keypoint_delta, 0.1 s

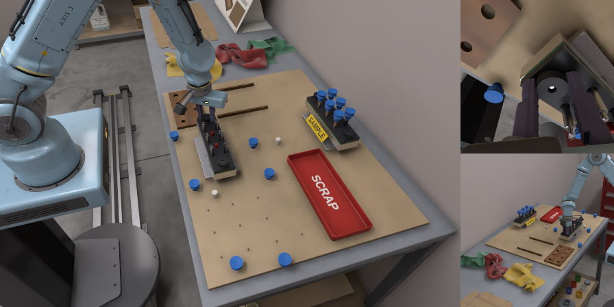R -95 590 716, 0 100 0, 95 0 -31, 27. Base. Camera 683, -1 73 69, 100 2 0

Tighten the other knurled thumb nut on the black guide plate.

R502500506517500511481500487 B500500500
